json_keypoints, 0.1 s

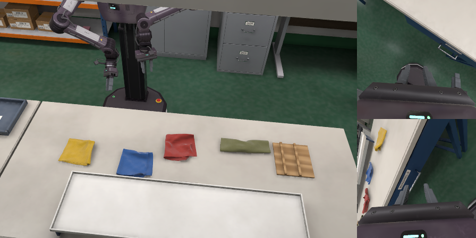R 446 -32 816, 73 2 -68, -57 -54 -62, 39. L 425 199 963, 12 6 -99, 44 -90 0, 34. Base. Camera 1907 477 2130, -69 -4 -72, -9 100 3
{"right": {"points": [358.8, -34.5, 897.8, 463.0, -15.9, 833.9, 429.6, -48.0, 797.3]}, "left": {"points": [410.3, 191.2, 1081.4, 436.9, 174.2, 962.6, 413.3, 222.8, 962.6]}, "base": [0.0, 0.0, 0.000]}

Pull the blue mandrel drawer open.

{"right": {"points": [367.3, -21.1, 875.4, 475.6, -4.3, 818.2, 441.9, -30.3, 777.3]}, "left": {"points": [410.3, 191.2, 1081.3, 436.9, 174.3, 962.4, 413.3, 222.9, 962.5]}, "base": [0.1, 0.0, 0.000]}
